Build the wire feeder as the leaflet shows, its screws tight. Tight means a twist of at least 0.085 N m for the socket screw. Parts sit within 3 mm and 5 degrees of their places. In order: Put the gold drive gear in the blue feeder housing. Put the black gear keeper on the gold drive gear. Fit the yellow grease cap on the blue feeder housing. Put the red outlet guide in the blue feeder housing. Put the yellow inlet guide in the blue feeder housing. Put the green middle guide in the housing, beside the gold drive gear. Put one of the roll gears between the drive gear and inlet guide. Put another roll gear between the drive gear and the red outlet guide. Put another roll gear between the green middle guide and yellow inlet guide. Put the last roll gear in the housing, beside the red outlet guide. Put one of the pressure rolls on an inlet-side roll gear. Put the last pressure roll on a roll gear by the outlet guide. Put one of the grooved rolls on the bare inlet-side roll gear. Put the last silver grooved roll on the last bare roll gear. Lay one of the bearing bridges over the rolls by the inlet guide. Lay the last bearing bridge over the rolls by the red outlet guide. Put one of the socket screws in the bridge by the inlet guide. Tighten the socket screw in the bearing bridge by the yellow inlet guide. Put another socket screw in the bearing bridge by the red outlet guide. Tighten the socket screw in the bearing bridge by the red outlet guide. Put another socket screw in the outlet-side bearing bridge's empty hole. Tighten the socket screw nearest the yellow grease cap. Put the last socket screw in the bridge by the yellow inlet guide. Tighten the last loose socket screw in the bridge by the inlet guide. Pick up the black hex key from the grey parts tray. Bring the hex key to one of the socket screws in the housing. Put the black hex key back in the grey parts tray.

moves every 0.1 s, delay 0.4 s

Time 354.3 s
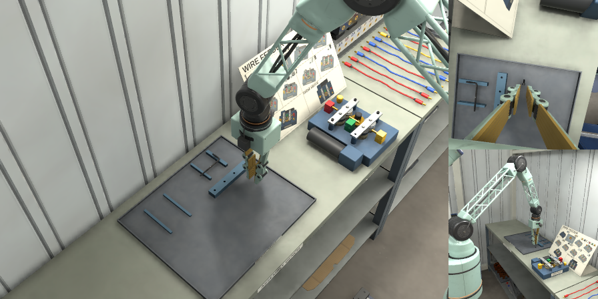C549 R516816495501600500574499433019e568629464

hold
hold
hold
R501508500500499500500
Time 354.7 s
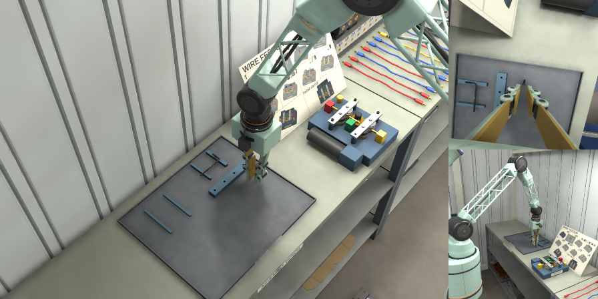C549 R516817495500600500574500433019e567630465

R501515499500498500500
R500516500
R500511500
R500506500
R500503500
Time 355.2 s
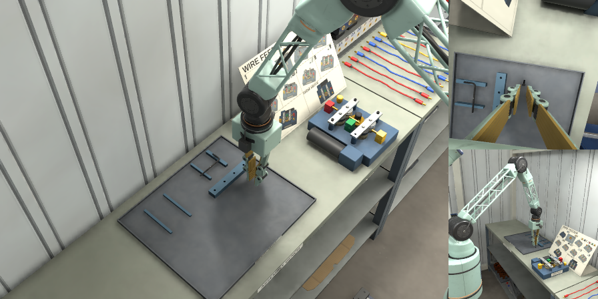C549 R516819495500600500575500434019e567631465

hold
R500501500500500500481
hold
hold
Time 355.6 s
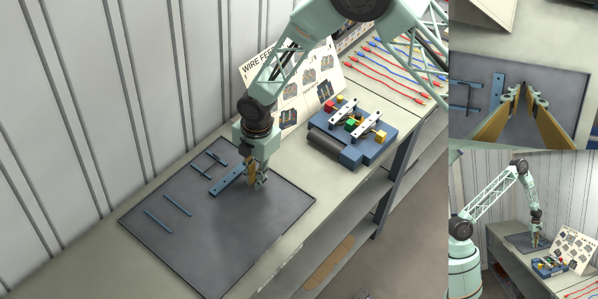C549 R516824495500600500575500434019e564635467

hold
hold
hold
hold
hold
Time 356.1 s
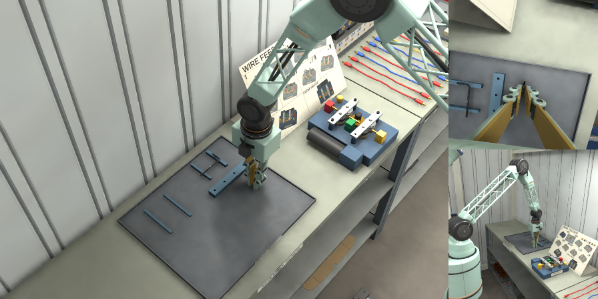C549 R516824495500600500575500434009e564635467

R501489500
R504479501501498500500
R511477504504487497500
R518484507508476494500
R523489509510471491500
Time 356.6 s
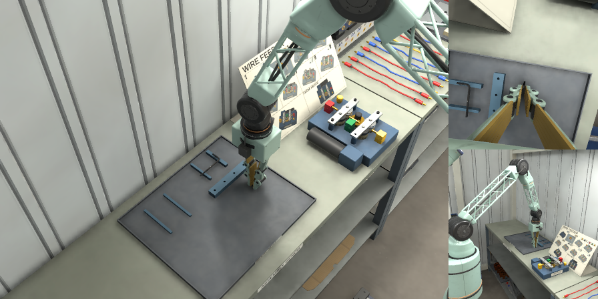C549 R516824495500600500575500434008e564635467

R526491509511469490500
R526494509511468488500
R527493510511467486500
R528492511511466483500
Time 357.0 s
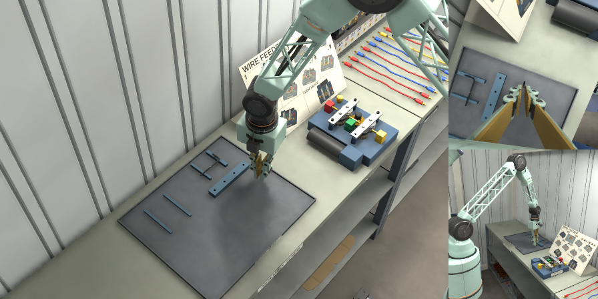C549 R522815497503600508589501455008e569628463

R529492511510466481500
R529493511509466479500
R529493511509467478500
R529493511508468476500
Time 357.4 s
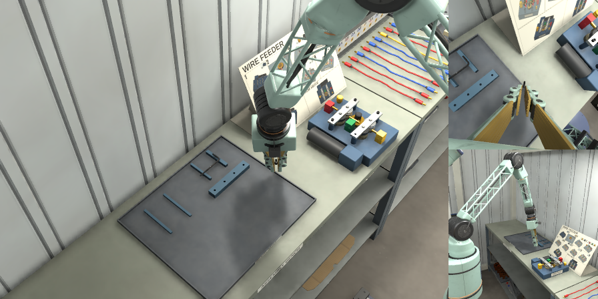C549 R534812501510596525599489502008e570624458

R530492511507469474500
R530492511506470473500
R529492511506471472500
R529492511506472470500
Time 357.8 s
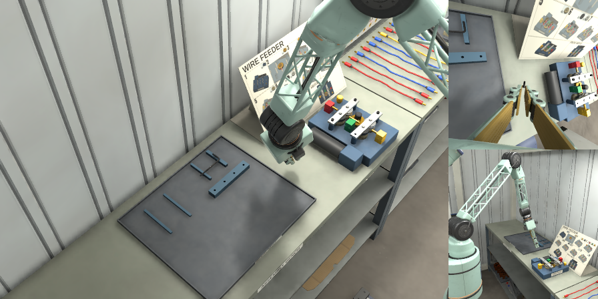C549 R547808506519588544578460547008e568623453

R529493511505474469500
R530492511504476468500
R530492511503477466500
R529492510503479465500
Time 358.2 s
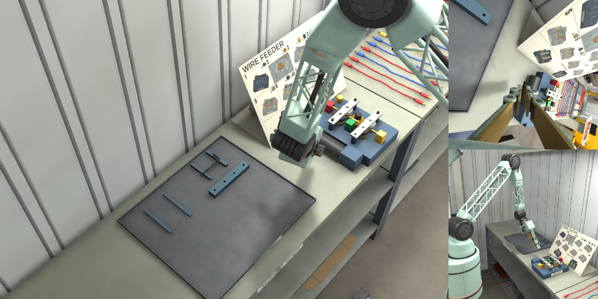C549 R560805511526575561529434569008e564626450

R529493510503480464500
R530493510502482463500
R530492511501484462500
R530492511501486462500
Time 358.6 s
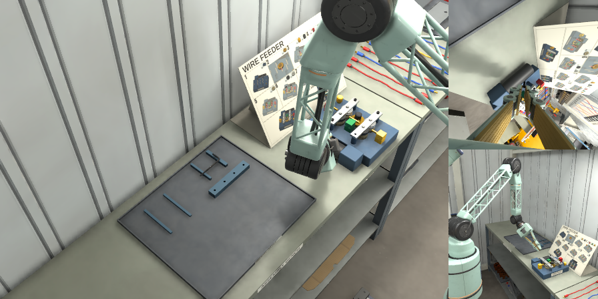C549 R572802516532561573477431568008e558633450

R529493511501488461500
R524499509501491467500
R516508505502494477500
R509510503502497487500
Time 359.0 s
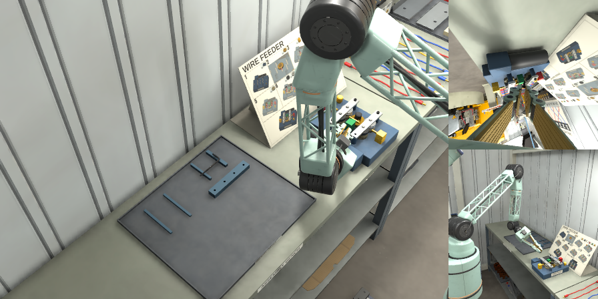C549 R586798521537539584423463552008e550645452

R503508501
R501504500
R500503500499500500500
hold
